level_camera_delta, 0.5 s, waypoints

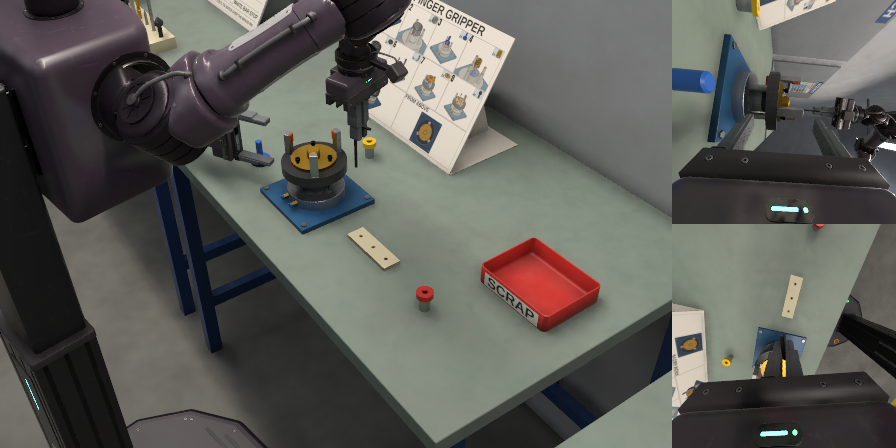R 6 733 1163, 0 100 1, -63 1 -78, 4. L -181 856 1334, 89 0 -46, 0 -100 0, 85. Base. Camera 963, -3 63 78, 100 4 0

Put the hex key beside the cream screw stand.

R527603445499500500496 L500500501500500500500 B500500500
